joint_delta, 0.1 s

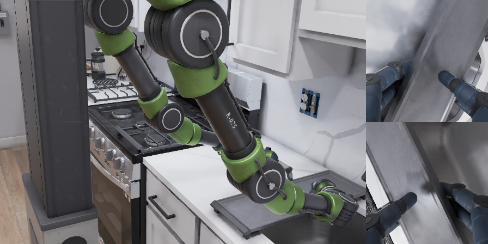R joints 1 25 43 96 -62 67, 679 -52 36, 35 62 -71, -35 -61 -71, 28, tips 0 -22 145, 12 21 147, -12 26 147. L joints 5 24 43 95 -65 68, 679 82 35, 35 -61 -71, 36 -61 71, 31, tips 0 24 145, 12 -21 147, -12 -27 147. Torso joints 807. Base. Camera -277 -866 725, 46 82 -34, 88 -48 3

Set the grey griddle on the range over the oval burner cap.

R500500501500500501495t500505500i500499500m500501500 L500499501499501501495t500496501i500505500m500499500 B500500500
